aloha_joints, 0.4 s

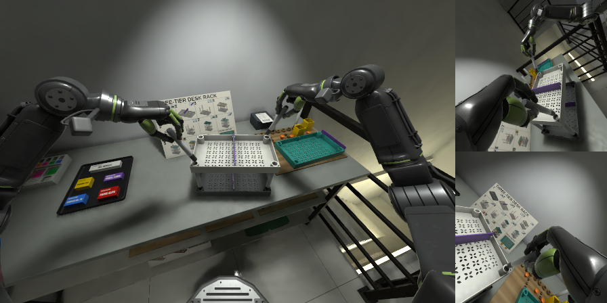R joints 65 42 -32 94 71 -73 -2, 592 -194 329, 27 22 -94, 75 56 35, 8, tips 15 34 124, 24 57 125, 6 59 125, -10 43 56, -22 42 51. L joints 64 57 -36 113 100 -68 -12, 452 154 329, 16 -31 -94, -44 83 -35, 8, tips 15 -36 124, 24 -58 125, 6 -60 124, -10 -43 56, -22 -42 51. Torso joints 381. Base. Head 0 43. Camera 105 1 595, 73 0 -68, 0 -100 0
[1.110, 0.991, -0.629, 1.975, 1.750, -1.180, -0.204, 0.08, 0.015, -0.036, 0.124, 0.024, -0.058, 0.125, 0.006, -0.060, 0.124, -0.010, -0.043, 0.056, -0.022, -0.042, 0.051, 1.138, 0.725, -0.551, 1.635, 1.247, -1.268, -0.028, 0.09, 0.015, 0.034, 0.124, 0.024, 0.057, 0.125, 0.006, 0.059, 0.125, -0.010, 0.043, 0.056, -0.022, 0.042, 0.051, 0.381, 0.000, 0.000, 0.000, 0.000, 0.749]

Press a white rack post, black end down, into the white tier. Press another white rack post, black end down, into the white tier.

[1.060, 1.020, -0.604, 1.987, 1.775, -1.137, -0.237, 0.00, 0.016, -0.051, 0.119, 0.022, -0.050, 0.122, 0.006, -0.051, 0.121, -0.010, -0.043, 0.055, -0.021, -0.041, 0.051, 1.085, 0.751, -0.525, 1.677, 1.253, -1.221, -0.030, 0.00, 0.016, 0.044, 0.121, 0.022, 0.052, 0.124, 0.006, 0.053, 0.122, -0.011, 0.043, 0.056, -0.021, 0.042, 0.051, 0.381, 0.000, 0.000, 0.000, 0.002, 0.749]
